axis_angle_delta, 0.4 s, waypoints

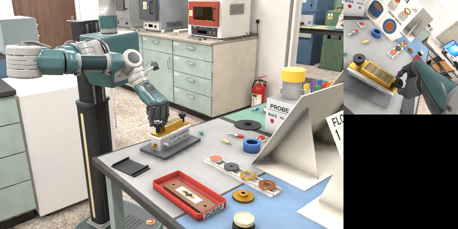R 439 -198 113, 0 0 -100, 99 -11 0, 7, tips 5 30 124, 25 60 126, 7 44 69, -10 41 62, -22 41 56. Base. Camera 1084 -1032 524, -54 77 -34, 82 57 -2

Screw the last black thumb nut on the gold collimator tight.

position: 0.0 0.0 0.0; rotation: -0.25 0.69 -0.68 0.1; gripper: 0.9; thumb: 0.2 -0.3 -0.1; index: -0.1 0.3 -0.1; middle: 0.0 0.0 -0.1; ring: 0.0 0.0 0.0; little: 0.1 0.0 -0.1
